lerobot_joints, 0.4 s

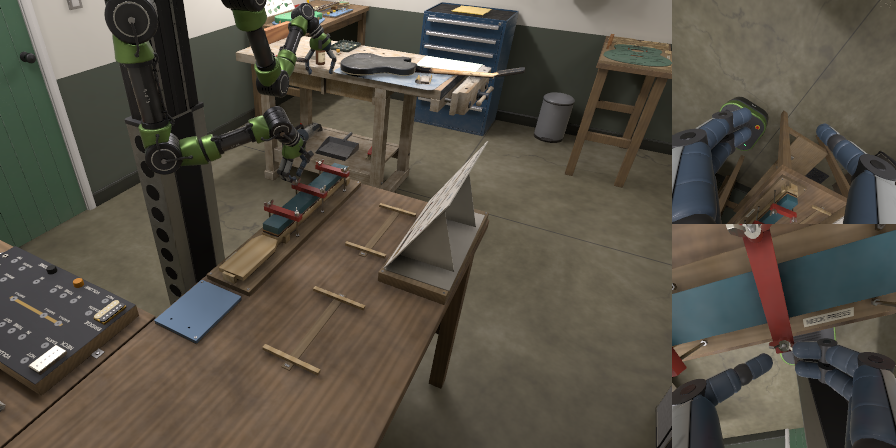R joints -47 -5 110 23 -72 144, 329 103 978, 0 0 -100, -14 -99 0, 20, tips 0 -20 129, 12 17 129, -12 18 131. L joints 98 19 111 39 -108 131, 78 701 1147, 0 0 -100, 87 50 0, 71, tips 0 45 145, 12 -43 146, -12 -44 146. Torso joints 782. Base. Camera 1129 -1088 1787, -39 72 -57, 88 48 2
{"right_j1.pos": -46.7, "right_j2.pos": -4.7, "right_j3.pos": 110.1, "right_j4.pos": 22.8, "right_j5.pos": -72.4, "right_j6.pos": 144.3, "right_grip.pos": 16, "right_thumb_x.pos": 0.0, "right_thumb_y.pos": -19.8, "right_thumb_z.pos": 129.0, "right_index_x.pos": 11.5, "right_index_y.pos": 16.6, "right_index_z.pos": 128.9, "right_middle_x.pos": -11.5, "right_middle_y.pos": 17.9, "right_middle_z.pos": 130.7, "left_j1.pos": 98.1, "left_j2.pos": 19.2, "left_j3.pos": 110.6, "left_j4.pos": 38.7, "left_j5.pos": -107.7, "left_j6.pos": 131.2, "left_grip.pos": 57, "left_thumb_x.pos": 0.0, "left_thumb_y.pos": 45.1, "left_thumb_z.pos": 145.4, "left_index_x.pos": 11.5, "left_index_y.pos": -43.1, "left_index_z.pos": 146.2, "left_middle_x.pos": -11.5, "left_middle_y.pos": -43.8, "left_middle_z.pos": 146.3, "t1.pos": 781.8, "forward.pos": 0.0, "left.pos": 0.0, "turn_left.pos": 0.0}

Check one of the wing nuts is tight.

{"right_j1.pos": -39.2, "right_j2.pos": 3.2, "right_j3.pos": 103.4, "right_j4.pos": 33.2, "right_j5.pos": -83.9, "right_j6.pos": 124.8, "right_grip.pos": 16, "right_thumb_x.pos": 0.0, "right_thumb_y.pos": -19.0, "right_thumb_z.pos": 129.8, "right_index_x.pos": 11.5, "right_index_y.pos": 18.1, "right_index_z.pos": 130.9, "right_middle_x.pos": -11.5, "right_middle_y.pos": 18.1, "right_middle_z.pos": 130.6, "left_j1.pos": 98.1, "left_j2.pos": 19.2, "left_j3.pos": 110.5, "left_j4.pos": 38.7, "left_j5.pos": -107.7, "left_j6.pos": 131.2, "left_grip.pos": 57, "left_thumb_x.pos": 0.0, "left_thumb_y.pos": 45.6, "left_thumb_z.pos": 144.9, "left_index_x.pos": 11.5, "left_index_y.pos": -43.5, "left_index_z.pos": 146.2, "left_middle_x.pos": -11.5, "left_middle_y.pos": -43.4, "left_middle_z.pos": 146.2, "t1.pos": 781.7, "forward.pos": 0.0, "left.pos": -0.1, "turn_left.pos": 0.0}
